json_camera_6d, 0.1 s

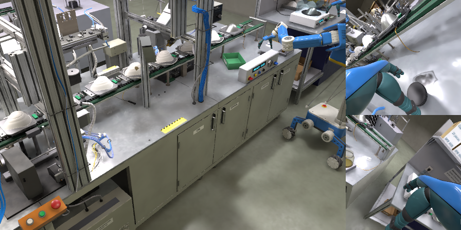R 1431 -907 2840, 0 81 59, -59 -48 65, 96, tips 15 -12 123, 21 106 124, 4 106 125. L 835 -613 2864, 0 80 59, 100 4 -6, 94, tips 15 8 124, 21 -101 126, 4 -102 126. Base. Camera 1281, 0 -80 -59
{"right": {"position": [1.431, -0.907, 2.840], "rotation": [-0.811, 0.349, -0.470, -0.586, -0.478, 0.655], "gripper": 0.096, "thumb": [0.015, -0.012, 0.123], "index": [0.021, 0.106, 0.124], "middle": [0.004, 0.106, 0.125]}, "left": {"position": [0.835, -0.613, 2.864], "rotation": [0.068, -0.593, 0.803, 0.998, 0.038, -0.057], "gripper": 0.094, "thumb": [0.015, 0.008, 0.124], "index": [0.021, -0.101, 0.126], "middle": [0.004, -0.102, 0.126]}, "base": [0.000, 0.000, 0.000]}

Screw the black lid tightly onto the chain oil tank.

{"right": {"position": [1.431, -0.907, 2.840], "rotation": [-0.811, 0.349, -0.470, -0.586, -0.478, 0.655], "gripper": 0.096, "thumb": [0.015, -0.012, 0.123], "index": [0.021, 0.106, 0.124], "middle": [0.004, 0.106, 0.125]}, "left": {"position": [0.833, -0.598, 2.872], "rotation": [0.070, -0.594, 0.802, 0.998, 0.039, -0.058], "gripper": 0.094, "thumb": [0.015, 0.008, 0.124], "index": [0.021, -0.101, 0.126], "middle": [0.004, -0.101, 0.125]}, "base": [0.000, 0.000, 0.000]}
